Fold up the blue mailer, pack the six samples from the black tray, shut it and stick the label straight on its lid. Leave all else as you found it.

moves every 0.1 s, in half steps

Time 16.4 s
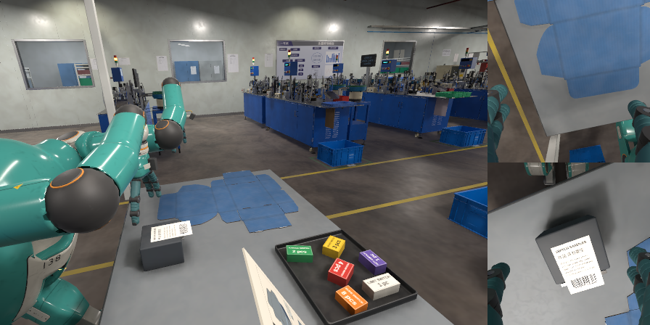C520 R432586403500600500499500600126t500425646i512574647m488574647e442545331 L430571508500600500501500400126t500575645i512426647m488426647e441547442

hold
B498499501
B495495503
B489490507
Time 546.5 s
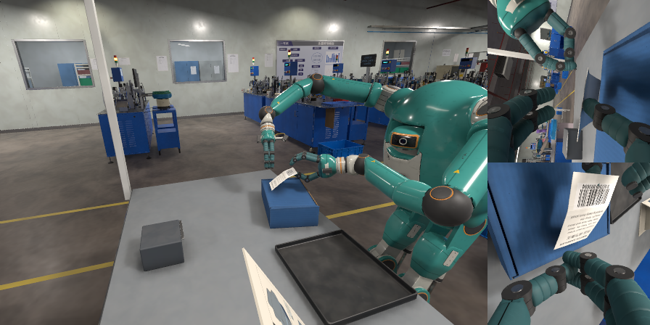C520 R524590488498577436498436423000t500501642i512502646m488502646e584518561 L546588472406513531516598507029t500524645i512477647m488477647e617580381

hold
hold
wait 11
Lt500500499
hold
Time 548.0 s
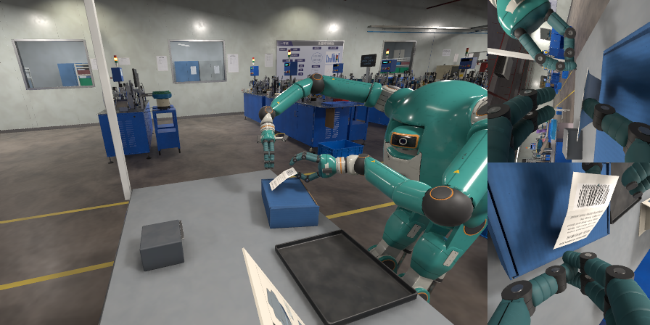C520 R524590488498577436498436423000t500501642i512502646m488502646e584518561 L546588472406513531516598507029t500524645i512477647m488477647e617580381

hold
hold
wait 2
Lt500501501
hold
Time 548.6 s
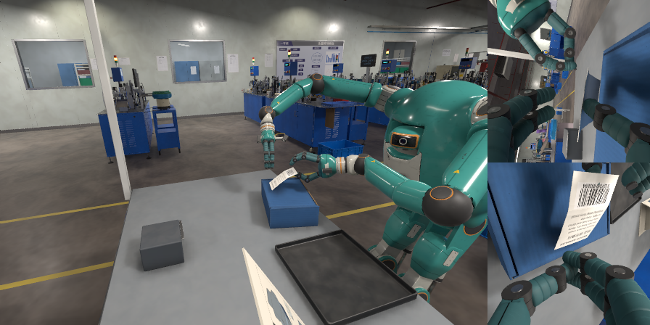C520 R524590488498577436498436423000t500501642i512502646m488502646e584518561 L546588472406513531516598507030t500524645i512477647m488477647e617580381

hold
hold
hold
Lt500499500
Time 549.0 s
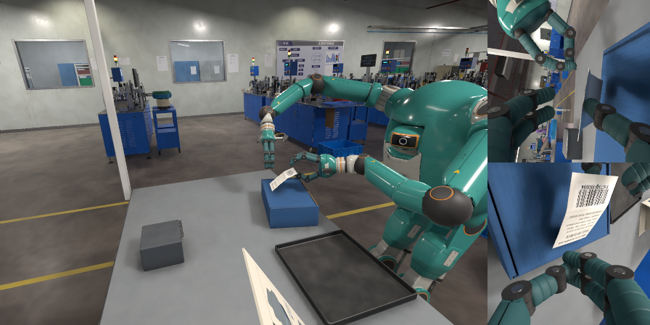C520 R524590488498577436498436423000t500501642i512502646m488502646e584518561 L546588472406513531516598507031t500525646i512477647m488477647e617580381

hold
hold
hold
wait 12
Lt500500499
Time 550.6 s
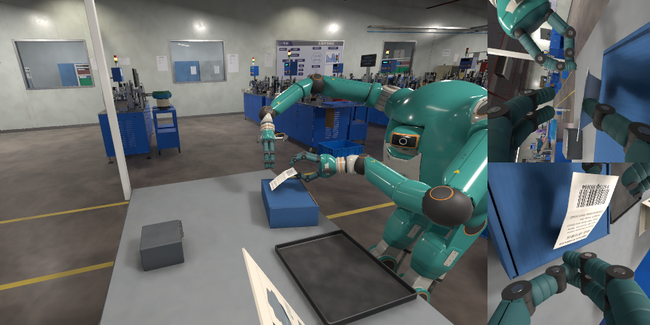C520 R524590488498577436498436423000t500501642i512502646m488502646e584518561 L546588472406513531516598507030t500524646i512477647m488477647e617580381

R500502497 L500504500503498500500
R502504496 L500510500
R501504494 L499512498
R502504493 L499512498502500499500
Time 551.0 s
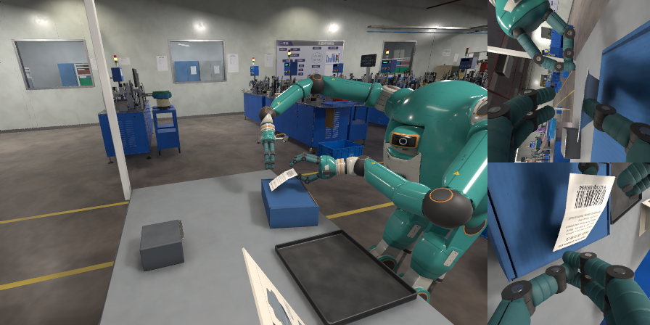C520 R524591487498577436498436423000t500501642i512502646m488502646e584518560 L546589472406513531516598508030t500524645i512477647m488477647e618581381

R502506493 L502512499
R504506495 L502512499502498499500t500500501
R502506493 L500510500502498499500
R503506490 L500508500502500496500
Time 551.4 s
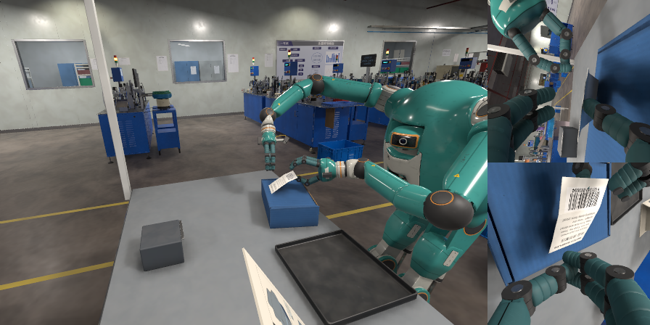C520 R525592485498577436498436423000t500501642i512502646m488502646e584518559 L546592472406513530517598510030t500524645i512477647m488477647e619583381

R503508490 L502508499501500494500
R502508493 L502506499501500494500e496492498
R502508493 L503506500501500494500
R501506492 L503504500501500494500
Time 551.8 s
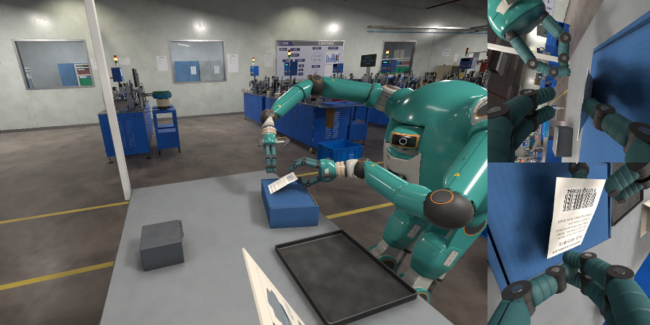C520 R525594484498577436498436423000t500501642i512502646m488502646e583519559 L547593472406517530521597511030t500524646i512477647m488477647e619582381

R503508490 L503504500500500493500
R503506490 L502504499
R501506492 L503502500501500494500
R501506492 L503504500501500494500
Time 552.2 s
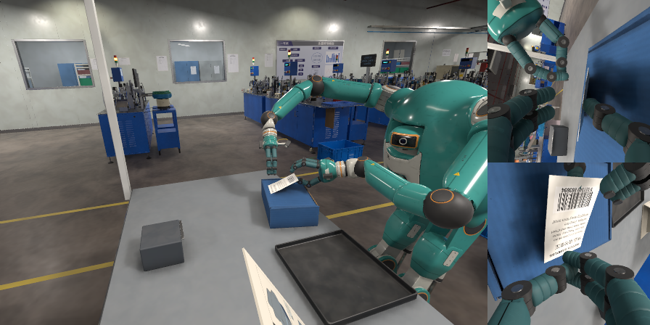C520 R526595482498577436498436423000t500501642i512502646m488502646e583520557 L547594472407521530525596511030t500524646i512477647m488477647e618582381

R501506492 L501502502501500494500
R503508490 L500504500500500493500
R503508490 L503504500500500493500
R503506490 L502504499501500494500
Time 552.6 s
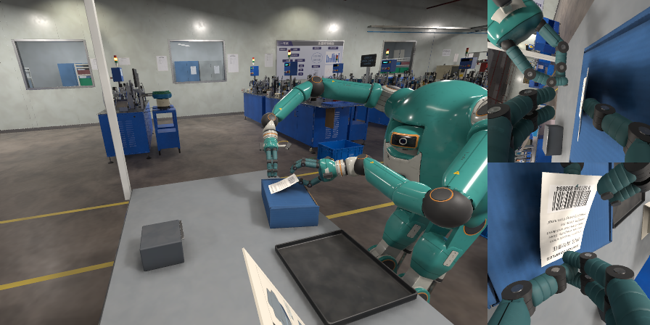C520 R526597480498577436498436423000t500501642i512502646m488502646e583520556 L548595472408525530530595511030t500524646i512477647m488477647e618581381

R501506492 L500504500501500494500
R501506492 L500504500501500494500
R501508492 L500504500501500494500
R503508490 L500504500501500494500
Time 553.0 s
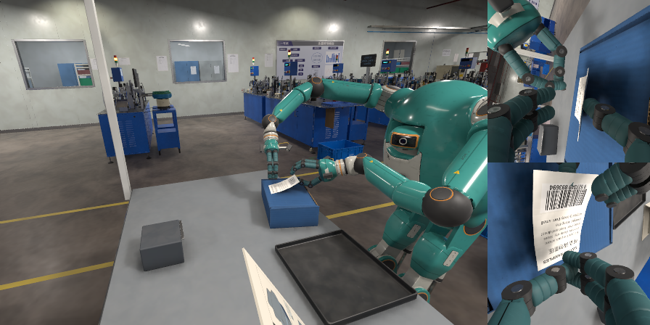C520 R526598478498577436498436423000t500501642i512502646m488502646e582521555 L548596472409529531534593512030t500524646i512477647m488477647e617580381

R503508490 L500504500499500496500
R502506493 L500504500499500496500
R502506493 L500506500500500493500t500500499
R501508492 L498504501500500493500
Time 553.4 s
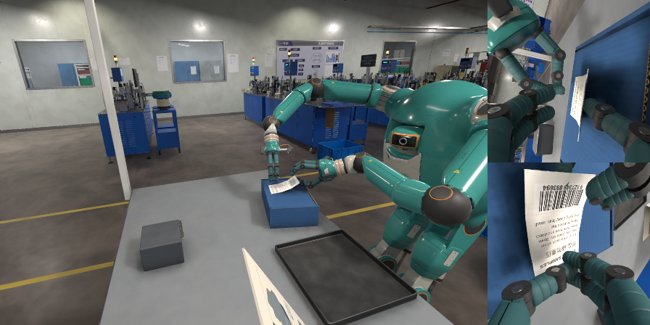C520 R527600476498577436498436423000t500501642i512502646m488502646e582522554 L548597472411533530537592511030t500524646i512477647m488477647e617580381

R501510492 L498504501501500494500
R501508492 L500504500501500494500
R502506493 L500504500501500494500e494490499
R502506493 L500502500501500494500
